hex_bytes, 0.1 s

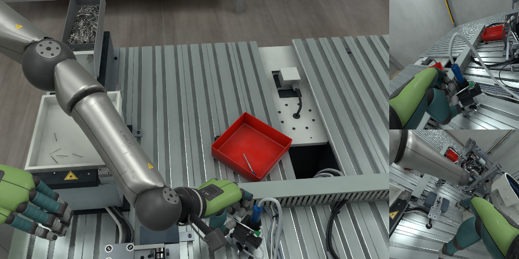R -257 536 265, 0 100 0, 99 0 -12, 96, tips 15 -12 123, 21 106 124, 4 106 125, -13 107 122, -28 104 102. L 87 701 324, 33 94 -7, -66 18 -73, 4, tips 18 -33 106, 18 -60 108, 6 -43 74, -9 -40 66, -21 -39 59. Camera 806, 0 78 62, 100 0 0

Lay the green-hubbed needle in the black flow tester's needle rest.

8008008008008008000008008008008008008008008008008008008008008008007D97F477B800800800F597FF7EE80B800800800800800800800800800800800800
